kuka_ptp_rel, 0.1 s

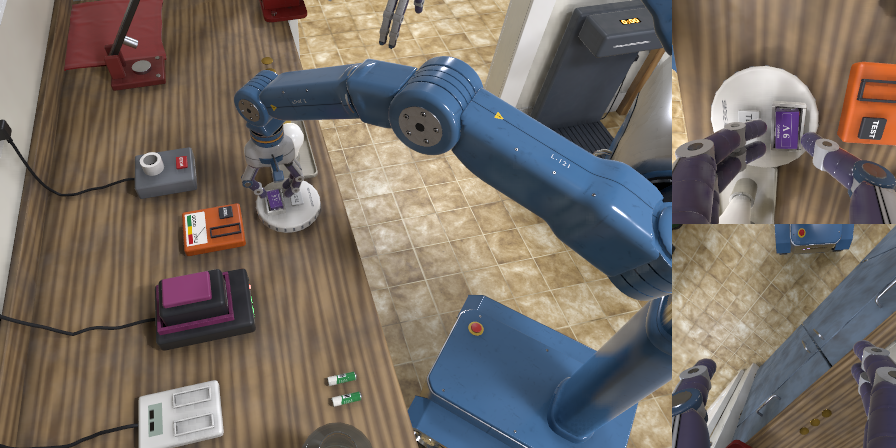R joints 133 0 63 0 -69 -90, 659 -225 1114, 0 0 -100, 0 100 0, 126, tips 0 -75 146, 12 74 147, -12 74 147. L joints 111 0 48 0 -62 -134, 702 222 968, 0 0 -100, 69 72 0, 33, tips 0 25 146, 12 -24 146, -12 -25 146. Torso joints 780. Camera 252 718 1760, 31 -50 -81, -85 -53 1

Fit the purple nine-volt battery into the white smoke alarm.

R: PTP_REL {A1 -0.04, A2 -0.01, A3 -0.06, A4 0.00, A5 -0.02, A6 0.01}
L: PTP_REL {A1 -0.42, A2 0.11, A3 -0.67, A4 -0.04, A5 -0.18, A6 -0.08}
L: GRIP(24.7)
L: SET_thumb({thumb_x 0.0, thumb_y -2.4, thumb_z 0.0})
L: SET_index({index_x 0.0, index_y 2.1, index_z 0.0})
L: SET_middle({middle_x 0.0, middle_y 2.1, middle_z 0.0})
